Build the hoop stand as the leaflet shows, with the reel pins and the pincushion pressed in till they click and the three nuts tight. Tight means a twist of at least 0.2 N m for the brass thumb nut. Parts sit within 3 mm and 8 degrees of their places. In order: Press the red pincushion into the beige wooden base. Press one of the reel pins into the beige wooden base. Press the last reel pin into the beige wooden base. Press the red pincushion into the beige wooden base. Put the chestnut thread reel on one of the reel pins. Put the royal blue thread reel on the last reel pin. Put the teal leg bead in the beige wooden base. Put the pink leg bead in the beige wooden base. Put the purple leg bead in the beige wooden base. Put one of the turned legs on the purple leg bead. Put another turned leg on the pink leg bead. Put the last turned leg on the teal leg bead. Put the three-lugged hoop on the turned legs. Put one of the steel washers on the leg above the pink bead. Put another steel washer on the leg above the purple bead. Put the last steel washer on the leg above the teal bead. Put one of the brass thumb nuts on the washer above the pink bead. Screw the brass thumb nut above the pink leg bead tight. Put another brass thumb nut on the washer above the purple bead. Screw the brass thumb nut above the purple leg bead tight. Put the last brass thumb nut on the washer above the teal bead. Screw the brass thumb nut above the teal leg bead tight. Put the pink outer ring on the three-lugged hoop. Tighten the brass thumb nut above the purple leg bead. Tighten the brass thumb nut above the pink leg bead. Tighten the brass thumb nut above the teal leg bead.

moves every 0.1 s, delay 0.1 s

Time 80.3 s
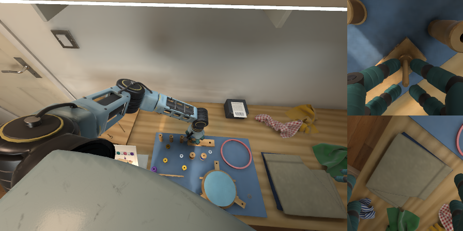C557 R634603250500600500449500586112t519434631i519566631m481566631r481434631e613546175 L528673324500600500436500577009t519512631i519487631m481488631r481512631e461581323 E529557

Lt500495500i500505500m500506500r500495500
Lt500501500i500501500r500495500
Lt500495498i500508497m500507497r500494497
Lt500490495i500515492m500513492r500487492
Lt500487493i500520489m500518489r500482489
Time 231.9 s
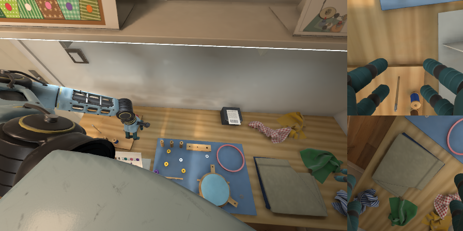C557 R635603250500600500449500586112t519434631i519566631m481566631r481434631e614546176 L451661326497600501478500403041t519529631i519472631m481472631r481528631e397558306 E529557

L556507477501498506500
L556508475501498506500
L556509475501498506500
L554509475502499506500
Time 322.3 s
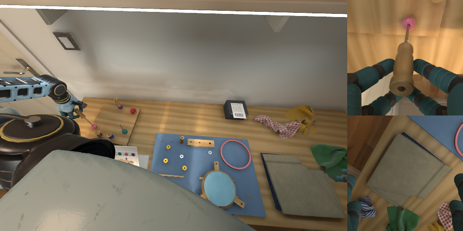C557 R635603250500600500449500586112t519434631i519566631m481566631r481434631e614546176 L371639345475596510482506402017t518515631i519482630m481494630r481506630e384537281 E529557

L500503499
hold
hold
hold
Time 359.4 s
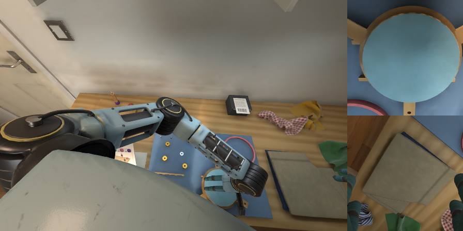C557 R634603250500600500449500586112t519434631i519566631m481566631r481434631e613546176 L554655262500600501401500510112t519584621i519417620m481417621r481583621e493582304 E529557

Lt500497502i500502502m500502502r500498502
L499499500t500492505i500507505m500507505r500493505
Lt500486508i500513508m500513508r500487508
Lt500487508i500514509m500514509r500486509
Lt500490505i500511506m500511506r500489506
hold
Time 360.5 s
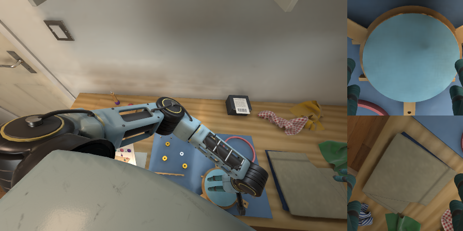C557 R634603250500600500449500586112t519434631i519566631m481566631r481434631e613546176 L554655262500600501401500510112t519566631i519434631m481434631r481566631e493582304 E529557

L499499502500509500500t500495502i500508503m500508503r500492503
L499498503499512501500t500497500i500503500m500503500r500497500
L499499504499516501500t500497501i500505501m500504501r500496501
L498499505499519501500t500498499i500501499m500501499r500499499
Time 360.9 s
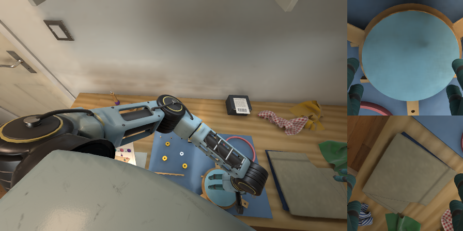C557 R634603250500600500449500586112t519434631i519566631m481566631r481434631e613546176 L554655262500600500402500520108t519562632i519438632m481438632r481562632e493580304 E529557

L498499507499521501500t500498501i500503501m500503501r500497501
L498500507499522501500t500498499i500501499m500502499r500498499
L498500507499522501500t500499500i500502500m500502500r500498500
L499499506499522501500t500496501i500507502m500507502r500493502
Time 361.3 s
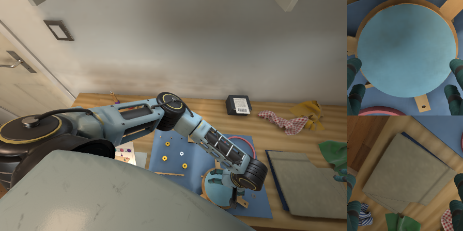C557 R634603250500600500449500586112t519434631i519566631m481566631r481434631e613546176 L554655265498600499410499544103t519560632i519441632m481441632r481559632e493579306 E529557

L498498506499522501500t500500499i500499500m500499500r500501500
L498498506499522501500t500497501i500504501m500504501r500496501
L498499507499521501500t500498499i500500498m500499498r500501498
L498499507499521502500t500497499
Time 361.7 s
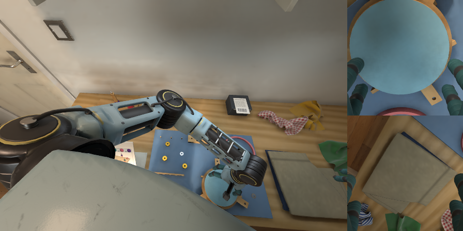C557 R634603250500600500449500586112t519434631i519566631m481566631r481434631e613546176 L554654267497600499426498567098t519558632i519443633m481443633r481557633e494577307 E529557

L498499507499521502500t500498499i500501498m500500498r500500498
L498499506499522501500t500496499i500503499m500503499r500497499
L499499506500522501500t500497500i500504500m500504500r500496500e504493501
L499499506499522501500t500497501i500504501e504493501
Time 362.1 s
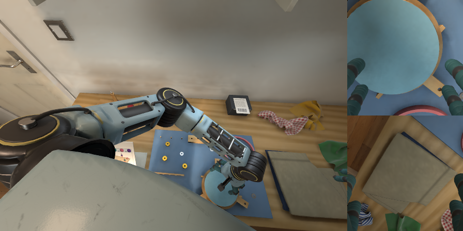C557 R634603250500600500449500586112t519434631i519566631m481566631r481434631e613546176 L554654270494600498446498584092t519554631i519446631m481445631r481555631e494576307 E529557

L499499506499521501500t500493501i500510501m500509501r500490501
L498498506499521501500t500496500i500504500m500505500r500495500
L498499506499521501500t500501500i500499500m500500499r500500499
L498499506499522501500t500497500i500505500m500505500r500495500
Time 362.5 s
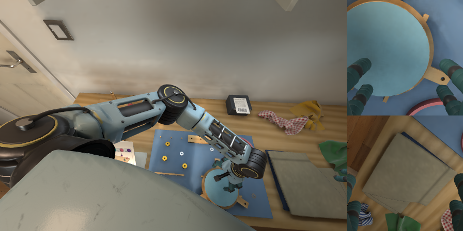C557 R634603250500600500449500586112t519434631i519566631m481566631r481434631e613546176 L554654272493600499471499596078t519547632i519453632m481451632r481548632e495573308 E529557

L499499506499522501500t500498500i500501500m500502500r500498500
L499498505500521501500t500497500i500504500m500505501r500495501
L499499505501521502500t500498500i500501500m500502500r500498500
L499499505501521502500t500498500i500504500m500505500r500495500
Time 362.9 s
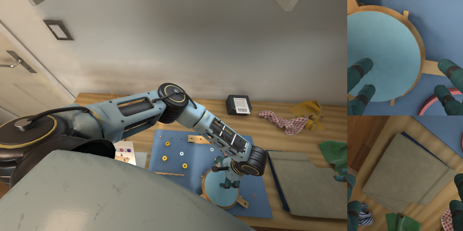C557 R634603250500600500449500586112t519434631i519566631m481566631r481434631e613546176 L554654274491600500498500600075t519546632i519454632m481454631r481546632e495572308 E529557

L499500506502521502500t500497499i500502499m500502499r500498499
L499501507503521502500t500498500i500504500m500503500r500497500
L499501507503521502500t500497500i500502500r500499500
L499501506503521502500t500497500i500505500m500505500r500495500e508493495
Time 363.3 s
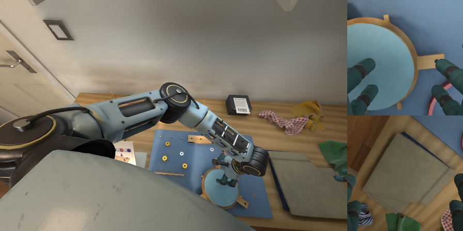C557 R634603250500600500449500586112t519434631i519566631m481566631r481434631e613546176 L554654277489599505525498597069t519543631i519458631m481457631r481542631e497571307 E529557

L499501505504521502500i500502500m500502500r500498500
L499501506504521502500t500497500i500505500m500505500r500494500
L499501506503522502500i500501500m500502500r500499500
L499502506503522503500t500496500i500505500m500505500r500495500
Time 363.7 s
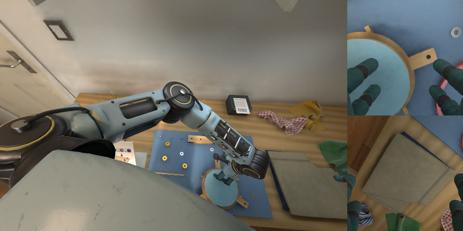C557 R634603250500600500449500586112t519434631i519566631m481566631r481434631e613546176 L554655279488599512550495587063t519540631i519461631m481461631r481539631e499569306 E529557

L498502505503521503500t500498500i500501500m500501500r500499500e502502497
L498503505503521502500t500497499i500506499m500505499r500494499e499506498
L498502505503521502500t500499500i500501500m500501500r500499500e499505499
L499502505503521502500t500496499i500506499m500506499r500494499
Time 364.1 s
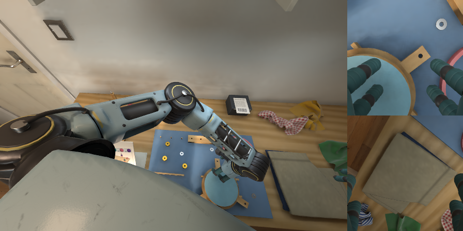C557 R634603250500600500449500586112t519434631i519566631m481566631r481434631e613546176 L554655281489598519571495570056t519537631i519464631m481464631r481535631e499569305 E529557

L498502505503521502500t500500501i500501500m500501500r500499500e499502499
L499501505503521502500t500496500i500506499m500506499r500494499e497505500
L498501505502521503500i500501500m500501500r500500501
L498502505502522503500t500496500i500505500m500505500r500495500
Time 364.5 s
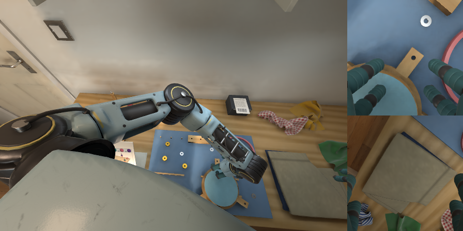C557 R634603250500600500449500586112t519434631i519566631m481566631r481434631e613546176 L555656283492597525587495548050t519534631i519468631m481468631r481531631e499571305 E529557

L498502505502522502500i500500501m500500501r500500501
L499502506502521502500t500497500i500505500m500505500r500495499
L498501506502521502500t500499500i500500501m500500501r500499500e497500503
L498501506502521502500t500496499i500506499m500506499r500494499e494504504
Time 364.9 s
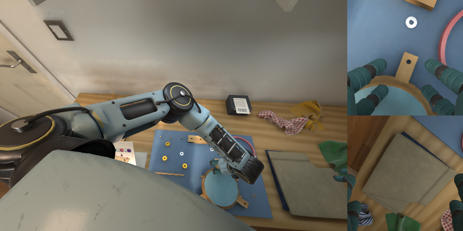C557 R634603250500600500449500586112t519434631i519566631m481566631r481434631e613546176 L555657285496596529597497523042t519530631i519471631m481471631r481529631e498570306 E529557

L498501506502519502500t500499500i500501500m500501500r500500501e495503504
L498501505502517502500t500497500i500506499m500506499r500495500e497500504
L498500504501512502500t500499500i500498500m500499500r500502500
R499499499 L499499503501508501500i500498500
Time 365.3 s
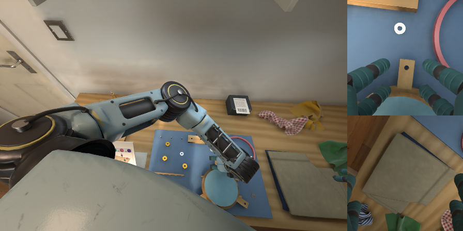C557 R634603250500600500449500586112t519434631i519566631m481566631r481434631e613546176 L555658287501595531600500498036t519528631i519475631m481475631r481526631e496571308 E529557

hold
Lr500501500
L499500500500501500500
hold
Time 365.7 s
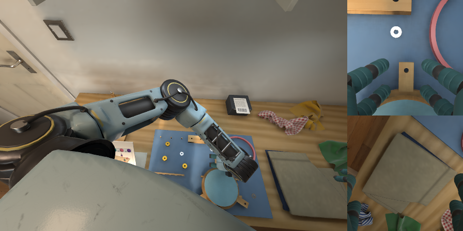C557 R634603250500600500449500586112t519434631i519566631m481566631r481434631e613546176 L555658288502595532600501491037t519527631i519473631m481474631r481527631e496570309 E529557

hold
L499501499
L499503500i500501500m500501500r500499500
L499507500t500497500i500506499m500506499r500494499
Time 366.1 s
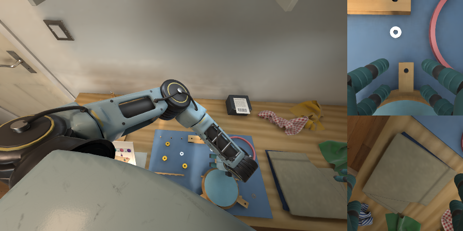C557 R634603250500600500449500586112t519434631i519566631m481566631r481434631e613546176 L555658288502595532600501490037t519527631i519473631m481474631r481527631e496570309 E529557

L499510500t500501500i500500501m500500501r500500501
L499513500t500497499i500505499m500505499r500495499
L499514499t500500501i500500501m500500501r500499500
L499514499i500499500m500499500r500501500
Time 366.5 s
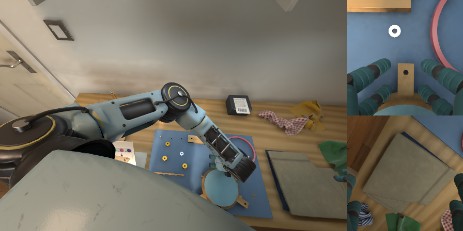C557 R634603250500600500449500586112t519434631i519566631m481566631r481434631e613546176 L555661288502595532600501490034t519526630i519476631m481476631r481525631e496572307 E529557

L498512498e498512495
L498509499e496512496
L498505500e495511497
hold
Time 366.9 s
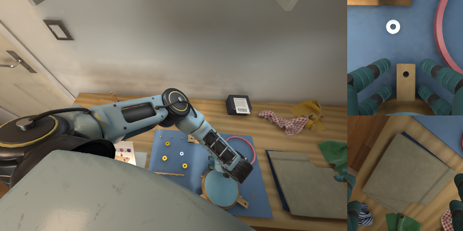C557 R634603250500600500449500586112t519434631i519566631m481566631r481434631e613546176 L555666288502595532600501490034t519525632i519475631m481475631r481525631e496575305 E529557

L499501500
hold
hold
hold
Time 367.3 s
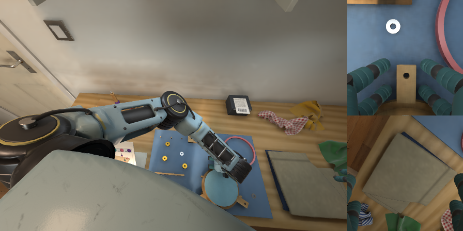C557 R634603250500600500449500586112t519434631i519566631m481566631r481434631e613546176 L555667288502595532600501491034t519525632i519475631m481475631r481525631e495577305 E529557

L499500499
Lt500494499i500505500m500504500r500496500
L499500498
Lt500494500m500504500r500496500
Lt500496500i500505500m500504500r500496500
Lt500496500m500504500r500496500
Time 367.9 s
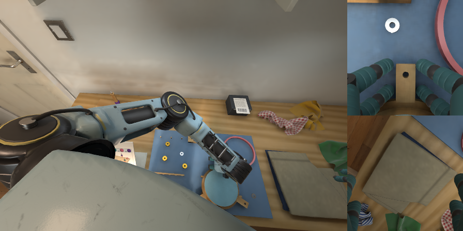C557 R634603250500600500449500586112t519434631i519566631m481566631r481434631e613546176 L555667288502595532600501490024t519520631i519479631m481479631r481522631e495578305 E529557

Lt500495500i500504500m500504500r500496500
Lt500500501i500504500m500501500r500496500
Lt500501500i500505500m500499500r500501500
Lt500497499i500502499m500504499r500497499
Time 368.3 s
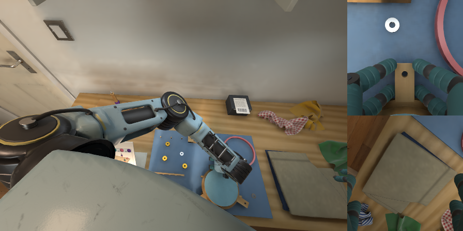C557 R634603250500600500449500586112t519434631i519566631m481566631r481434631e613546176 L555667288502595532600501490017t519516631i519483631m481481631r481519631e495578305 E529557

L499500500t500493497i500506497m500509497r500492497
Lt500491497i500510496m500514496r500487496
Lm500513496r500487496
hold
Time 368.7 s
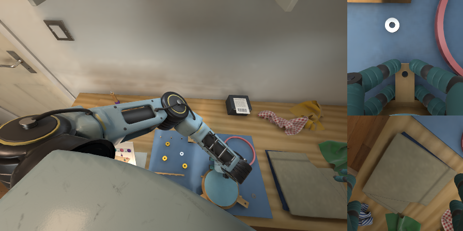C557 R634603250500600500449500586112t519434631i519566631m481566631r481434631e613546176 L555667288502595532600501490007t519511629i519488629m481482631r481518631e495578305 E529557

Lt500497499i500505498m500510497r500490497
Lt500498499i500503498m500508497r500492497
hold
Li500503499
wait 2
L499498499
L498496499
L498493499
L498491500
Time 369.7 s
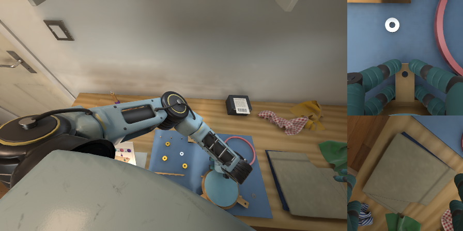C557 R634603250500600500449500586112t519434631i519566631m481566631r481434631e613546176 L555667288502595532600501490007t519511629i519488629m481482631r481518631e495577305 E529557

L499490500
L499490500
hold
hold
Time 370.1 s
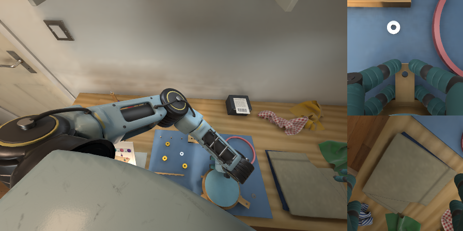C557 R634603250500600500449500586112t519434631i519566631m481566631r481434631e613546176 L555663288502595532600501490007t519511629i519488629m481482631r481518631e495576306 E529557

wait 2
L499497501
L498495503500499500500
L497491507500498500500
L495487510
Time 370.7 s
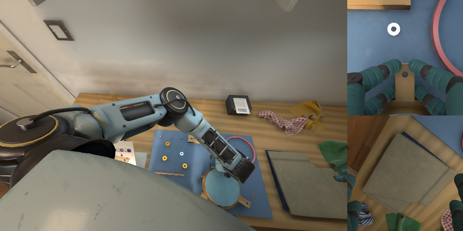C557 R634603250500600500449500586112t519434631i519566631m481566631r481434631e613546176 L555662288502595532600501491007t519511629i519488629m481482631r481518631e495575307 E529557

L492482515499496500500
L489479520499494500500
L484478523500492500500
L479478525500489500500t500497499i500505498m500510497r500490497
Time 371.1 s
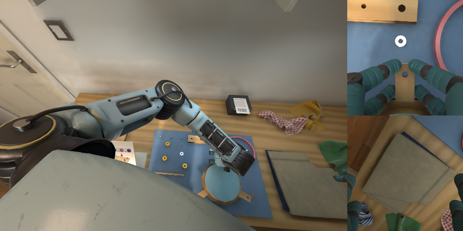C557 R634603250500600500449500586112t519434631i519566631m481566631r481434631e613546176 L553657293501595531600501495007t519511629i519488629m481482631r481518631e492572312 E529557

L472480526500486500500i500507497m500512496r500488496
L466482528500483501500t500496499
L462483530500481501500
L460483531500480501500
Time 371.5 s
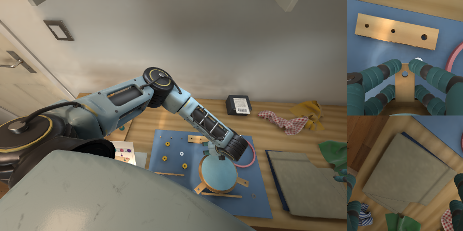C557 R634603250500600500449500586112t519434631i519566631m481566631r481434631e613546176 L544649303496595531599500511007t519511629i519488629m481482631r481518631e483567320 E529557

L459481533500480501500
L459480534500480501500
L458482533500480501500
L458483531500479501500e462486513
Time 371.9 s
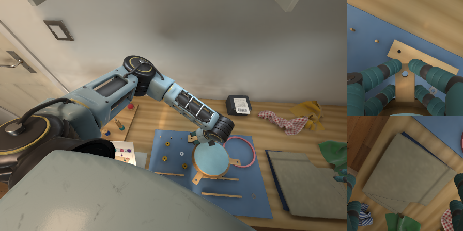C557 R634603250500600500449500586112t519434631i519566631m481566631r481434631e613546175 L530643315489595529594501535007t519511630i519488629m481482631r481518631e470563328 E529557

L455485528500479501500e460486510
L453486525500479501500
L452488523500479501500
L452490521500479501500
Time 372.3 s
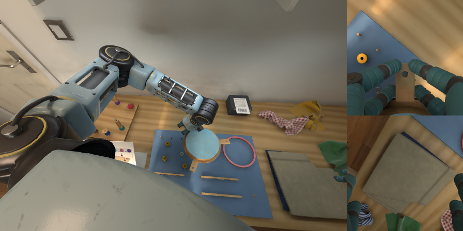C557 R634603250500600500449500586112t519434631i519566631m481566631r481434631e613546175 L514637325481595525582501557007t519511630i519488629m481482631r481518631e455558332 E529557

L451491520500480500500
L451492520500480500500
L450491520500479501500
L450490520500479501500
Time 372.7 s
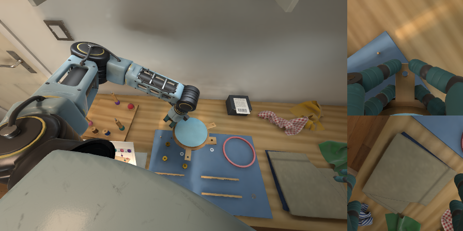C557 R634603250500600500449500586112t519434631i519566631m481566631r481434631e614546175 L497634333476595520565500576007t519511630i519488629m481482631r481518631e438556332 E529557

L450490519500479501500
L450490519500480501500
L450490517500480500500
L451490516500480500500
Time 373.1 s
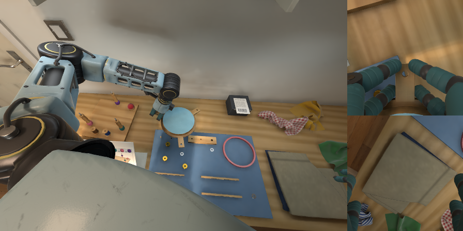C557 R635603250500600500449500586112t519434631i519566631m481566631r481434631e614546175 L480630341471595513543501590007t519511630i519488629m481482631r481518631e423553327 E529557

L450491512500481500500
L449494509500483501500
L448496504500485501500
L447496501500486501500
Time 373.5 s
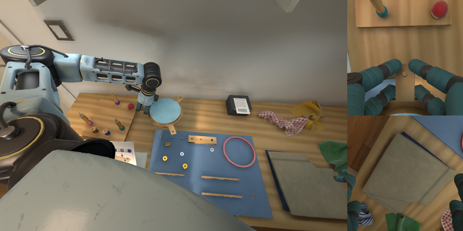C557 R635603250500600500449500586112t519434631i519566631m481566631r481434631e614546175 L462627346469595506520501598007t519511630i519488629m481482631r481518631e409551320 E529557

L446497499500487500500
L446498499500488500500
L446498499500488500500
L445496500500488501500
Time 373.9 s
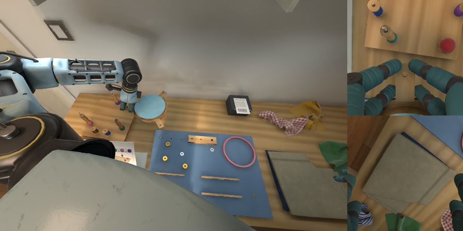C557 R635603250500600500449500586112t519434631i519566631m481566631r481434631e614546175 L442626346469595500504501600007t519511630i519488629m481482631r481518631e397549308 E529557

L445496500500488501500t500497499i500505498m500510497r500490497e479498468
L445497500500489501500t500498499i500503499m500508497r500492497e482499469
Re500499501 L445498499500489500500t500497499i500504499m500509497r500491497e485500470
L445498499500489500500i500506498m500511496r500489496e487499472
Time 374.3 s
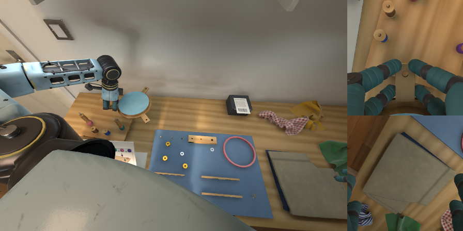C557 R635602250500600500449500586112t519434631i519566631m481566631r481434631e614546176 L423625346469595495489501599007t519511630i519488629m481482631r481518631e389547297 E529557

L448499499500490500500i500505498m500509497r500490497
L452501499500491501500i500506498m500510497r500489497
L456502499500493501500t500496498i500507497m500512496r500488496
L460504500501495501500
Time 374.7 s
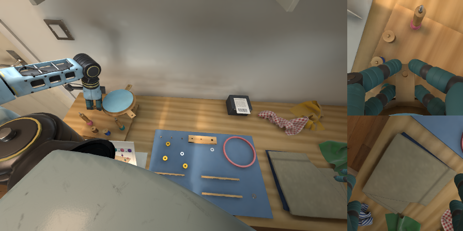C557 R635603250500600500449500586112t519434631i519566631m481566631r481434631e614546176 L404625347470595491476502597007t519511630i519488629m481482631r481518631e385547288 E529557

L463506500501496501500
L465508500
L467508500500498500500
L469507500e499503495
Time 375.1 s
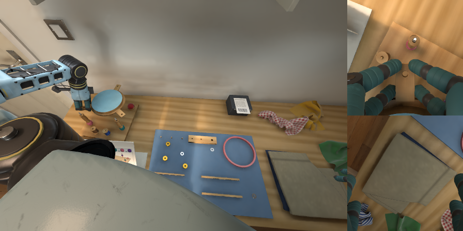C557 R635603250500600500449500586112t519434631i519566631m481566631r481434631e614546176 L390627347470595489471501596007t519511629i519488629m481483631r481518631e384547285 E529557

Re500499500 L474506500501498500500
L478505499e499502497
L484503500i500505498m500510497r500489496
L490502499i500507498m500511496r500488496
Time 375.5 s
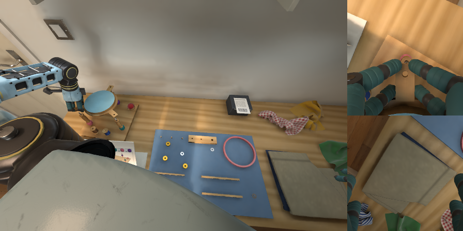C557 R635602250500600500449500586112t519434631i519566631m481566631r481434631e614546176 L380630347470595489469501595007t519511629i519488629m481483631r481518631e384547284 E529557

L495500499t500498500i500503499m500508498r500492497
L498500499m500508497
hold
hold
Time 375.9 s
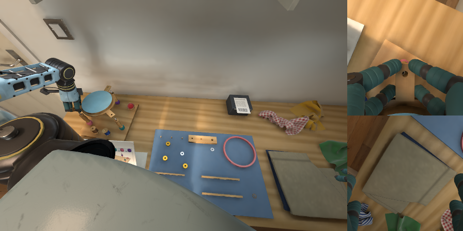C557 R635602250500600500449500586112t519434631i519566631m481566631r481434631e614546176 L377630348470595489469501595007t519511630i519488629m481482631r481518631e384547284 E529557

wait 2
L501499499
L501499498
L501499498
hold
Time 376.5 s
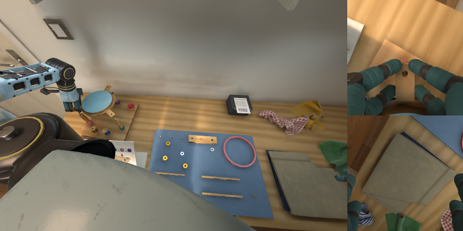C557 R635602250500600500449500586112t519434631i519566631m481566631r481434631e614546176 L377630348470595489469501595007t519511630i519488629m481482631r481518631e384547284 E529557

hold
L502502498501500500500
L503505497502500500500
L503508497
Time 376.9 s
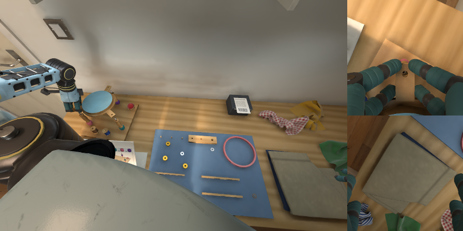C557 R635602250500600500449500586112t519434631i519566631m481566631r481434631e614546176 L378631347470595490469500595007t519511630i519488629m481482631r481518631e384547283 E529557

L502508498
L502508499
L501507498
hold
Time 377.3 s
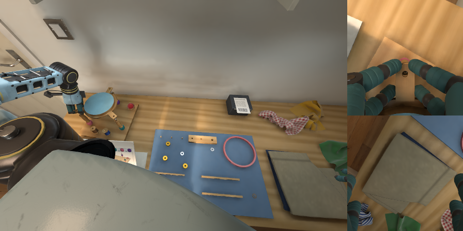C557 R635602250500600500449500586112t519434631i519566631m481566631r481434631e614546176 L379634347470595491469499595007t519511630i519488629m481482631r481518631e384547284 E529557

hold
hold
L500501500
L500502500
L500502500
